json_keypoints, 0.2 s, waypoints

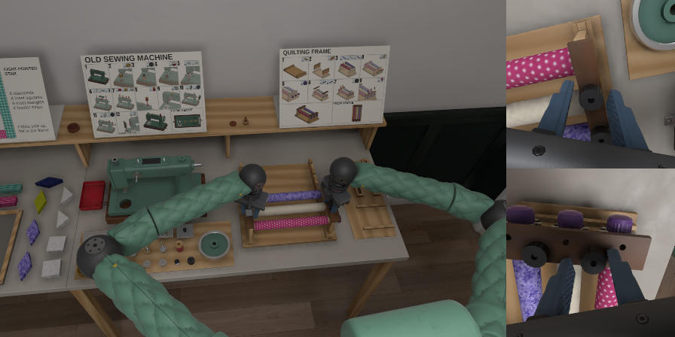R 722 -112 143, 1 1 -100, -95 -31 -2, 36. L 717 184 143, 0 1 -100, 43 90 1, 36. Base. Camera -58 310 1391, 61 -10 -78, -11 -99 4
{"right": {"points": [720.6, -113.4, 263.4, 749.0, -103.5, 143.9, 695.8, -120.9, 142.9]}, "left": {"points": [717.0, 182.9, 262.7, 729.0, 209.0, 142.9, 705.0, 158.3, 142.5]}, "base": [0.0, 0.0, 0.000]}

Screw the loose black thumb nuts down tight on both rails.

{"right": {"points": [720.4, -113.4, 264.0, 741.0, -92.5, 144.3, 701.8, -132.6, 143.7]}, "left": {"points": [716.4, 183.4, 263.2, 716.2, 212.3, 143.4, 717.8, 156.2, 143.0]}}
